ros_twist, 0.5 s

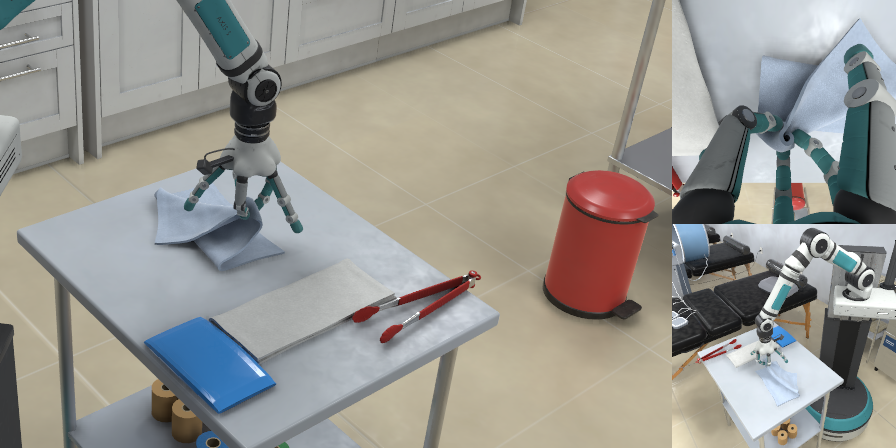R 378 -436 89, 0 0 -100, 99 -16 0, 18, tips 0 -16 143, 97 -32 141, 11 14 144, -11 13 143, -99 -32 141. Camera -1278 -594 1179, 83 0 -55, 6 -99 9

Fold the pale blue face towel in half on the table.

twist: {linear: {x: -0.009, y: 0.125, z: 0.045}, angular: {x: -0.01, y: 0.00, z: -1.16}}
gripper: {position: 0.021}
thumb: {thumb_x: 0.000, thumb_y: -0.005, thumb_z: 0.002}
index: {index_x: 0.021, index_y: -0.006, index_z: -0.013}
middle: {middle_x: 0.002, middle_y: 0.004, middle_z: 0.003}
ring: {ring_x: -0.003, ring_y: 0.003, ring_z: 0.003}
little: {little_x: -0.013, little_y: -0.005, little_z: -0.012}
